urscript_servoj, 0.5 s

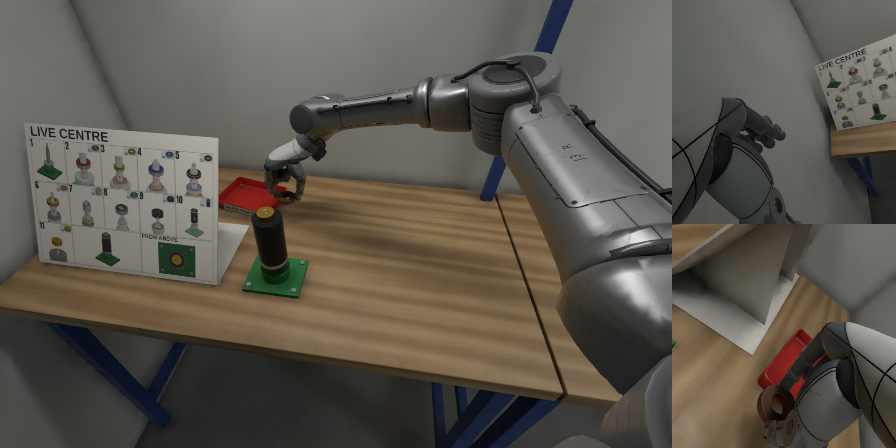R joints 88 46 -93 75 117 -38 -25, 779 -133 80, 0 0 -100, 51 86 0, 22, tips 14 24 134, 16 76 135, 7 49 68, -11 46 60. L joints 18 108 28 103 106 -94 26, 462 525 499, 0 0 -100, -100 0 0, 104, tips 9 10 133, 25 -112 135, 7 -113 135, -11 -113 131. Torso joints 709. Base. Head -20 41. Camera 136 -26 554, 70 -26 -67, -34 -94 0
servoj([1.5409, 0.8052, -1.6286, 1.3113, 2.0415, -0.6643, -0.4286]) # right
rq_move(201) # right
set_thumb([0.014, 0.024, 0.134]) # right
set_index([0.016, 0.076, 0.135]) # right
set_middle([0.007, 0.049, 0.068]) # right
set_ring([-0.011, 0.046, 0.060]) # right
servoj([0.3149, 1.8867, 0.4925, 1.8056, 1.8491, -1.6414, 0.4531]) # left
rq_move(0) # left
set_thumb([0.009, 0.010, 0.133]) # left
set_index([0.025, -0.112, 0.135]) # left
set_middle([0.007, -0.113, 0.135]) # left
set_ring([-0.011, -0.113, 0.131]) # left
set_torso([0.709])
set_base([0.000, 0.000, 0.0000])
set_head([-0.3512, 0.7239])

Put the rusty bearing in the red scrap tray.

rq_move(239) # right
set_thumb([0.016, 0.045, 0.129]) # right
set_index([0.019, 0.056, 0.130]) # right
set_middle([0.007, 0.048, 0.068]) # right
servoj([0.3151, 1.8857, 0.4928, 1.8058, 1.8483, -1.6414, 0.4525]) # left
set_base([0.017, 0.009, 0.0000])
